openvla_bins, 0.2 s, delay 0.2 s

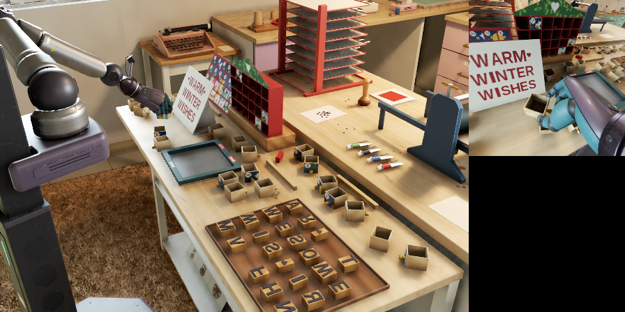R -259 -164 1718, 14 51 85, 97 9 -21, 24, tips 14 19 124, 15 72 125, 7 45 63, -10 43 56, -22 42 51. Base. Camera 788, -3 -87 -49

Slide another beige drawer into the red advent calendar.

148 129 118 130 151 140 24 128 128 128 128 128 128 128 128 128 128 128 128 128 128 128 128 128 128
